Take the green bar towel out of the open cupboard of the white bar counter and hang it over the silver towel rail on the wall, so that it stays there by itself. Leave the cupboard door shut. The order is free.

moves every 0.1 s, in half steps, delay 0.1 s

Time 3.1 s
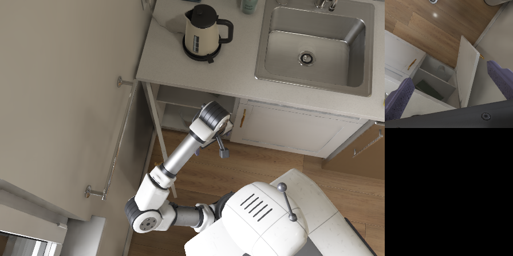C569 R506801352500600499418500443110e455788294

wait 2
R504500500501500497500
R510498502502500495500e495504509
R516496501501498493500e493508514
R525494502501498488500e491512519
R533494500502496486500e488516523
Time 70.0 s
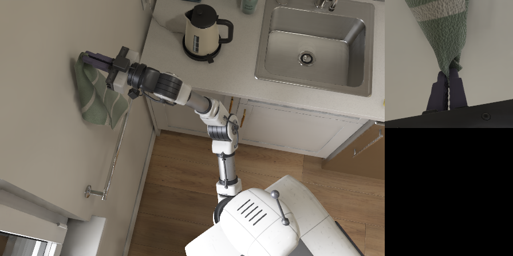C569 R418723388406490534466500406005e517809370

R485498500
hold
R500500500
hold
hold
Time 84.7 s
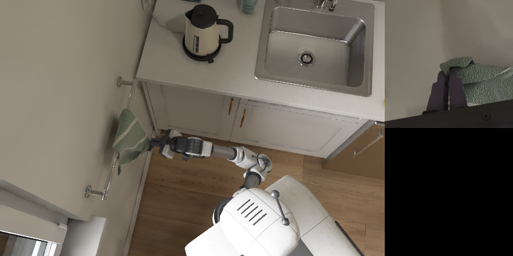C569 R447893384424558527466500406005e563914364

hold
R500500500500500500540
R500500500500500500540
R500500500500500500540
R500500500500500500540
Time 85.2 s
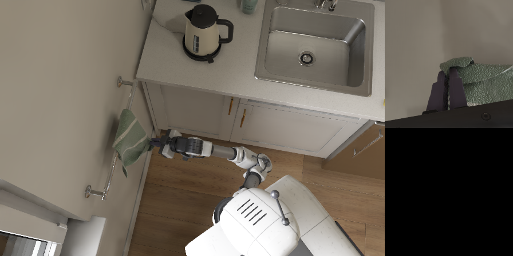C569 R447893384424558527466500406005e563914364

R500500500500500500540
R500500500500500500540
R500500500500500500540
R500500500500500500540
R500500500500500500540
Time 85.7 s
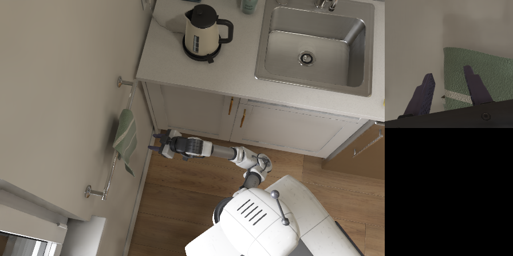C569 R447893384424558527466500406049e563914364

R500500500500500500540
R500500500500500500532
hold
hold
hold
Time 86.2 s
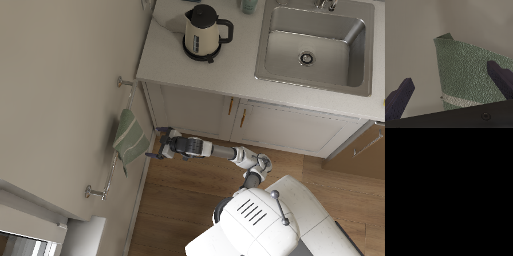C569 R447893384424558527466500406110e563914364

hold
hold
hold
hold
hold
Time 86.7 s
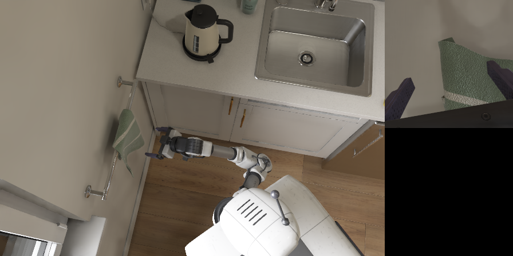C569 R447893384424558527466500406110e563914364

hold
hold
hold
hold
hold
